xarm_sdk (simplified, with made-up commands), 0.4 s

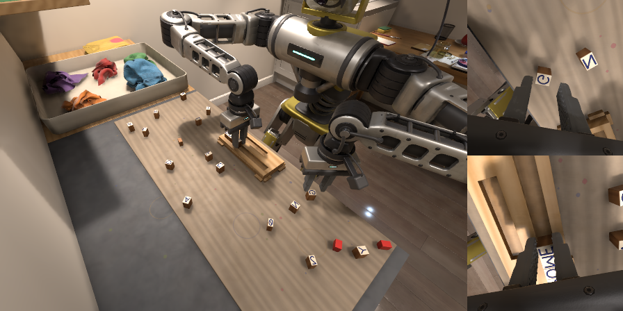R 314 -22 51, 0 0 -100, 100 1 0, 19. L 276 237 67, 0 -1 -100, 77 -63 1, 32. Base. Camera 640 348 513, -43 -53 -73, -78 62 2
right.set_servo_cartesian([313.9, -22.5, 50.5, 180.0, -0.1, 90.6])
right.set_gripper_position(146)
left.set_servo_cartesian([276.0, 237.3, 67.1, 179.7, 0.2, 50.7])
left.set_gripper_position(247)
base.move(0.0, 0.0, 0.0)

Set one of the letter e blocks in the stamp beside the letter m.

right.set_servo_cartesian([313.9, -25.4, 50.5, 179.9, 0.0, 90.6])
right.set_gripper_position(0)
left.set_servo_cartesian([275.9, 237.3, 67.2, 179.7, 0.2, 50.9])
base.move(-0.1, -0.1, 0.0)
